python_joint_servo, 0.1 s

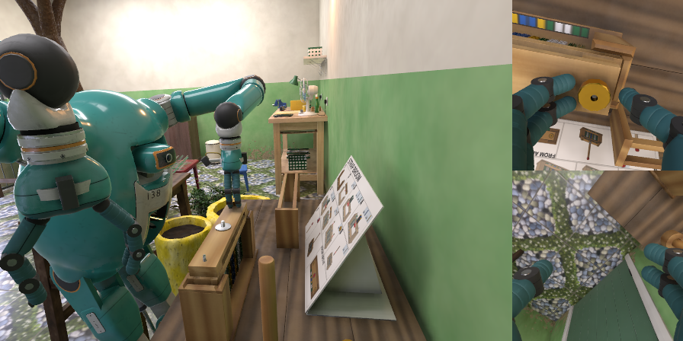R joints 80 123 -63 120 113 -84 -28, 310 -462 293, 0 0 -100, 68 74 0, 84, tips 0 -51 145, 12 50 147, -12 50 147. L joints 109 46 -85 121 -84 78 -162, 352 37 195, 0 0 -100, -19 98 0, 40, tips 0 29 146, 12 -28 147, -12 -28 147. Torso joints 456. Base. Camera 589 -726 504, -21 94 -28, 98 20 -6
right.servo_j([1.388, 2.153, -1.107, 2.102, 1.972, -1.459, -0.497])
right.gripper.move(0.084)
right.move_thumb(0.000, -0.051, 0.145)
right.move_index(0.012, 0.050, 0.147)
right.move_middle(-0.012, 0.050, 0.147)
left.servo_j([1.905, 0.807, -1.479, 2.109, -1.474, 1.355, -2.833])
left.gripper.move(0.040)
left.move_thumb(0.000, 0.029, 0.146)
left.move_index(0.012, -0.028, 0.147)
left.move_middle(-0.012, -0.028, 0.147)
torso.move(0.456)
base.move(0.000, 0.000, 0.000)

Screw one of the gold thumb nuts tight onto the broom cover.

right.move_index(0.012, 0.050, 0.146)
right.move_middle(-0.012, 0.051, 0.146)
left.servo_j([1.906, 0.806, -1.479, 2.111, -1.474, 1.354, -2.787])
